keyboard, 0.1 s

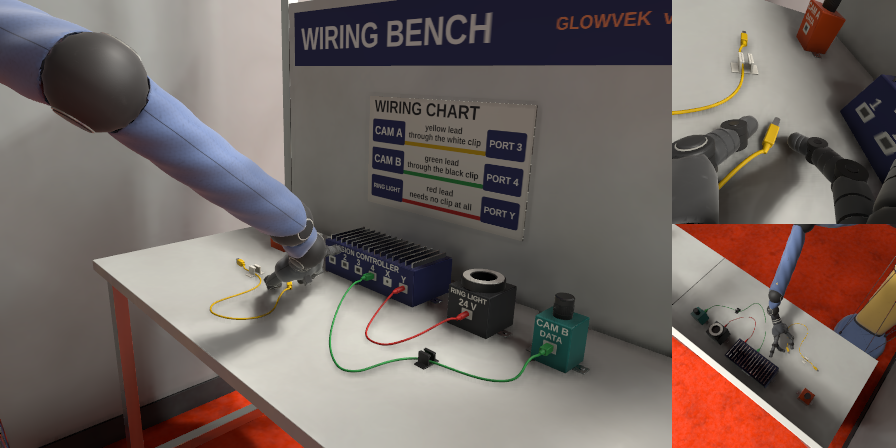R -101 485 1222, -17 54 82, 89 -27 37, 91, tips 0 -42 181, 15 127 155, -15 15 177. Base. Camera 518, 0 28 96, 100 -1 0

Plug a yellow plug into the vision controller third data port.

> a2 r10 s9 q7 z6 B 0 0 0.1
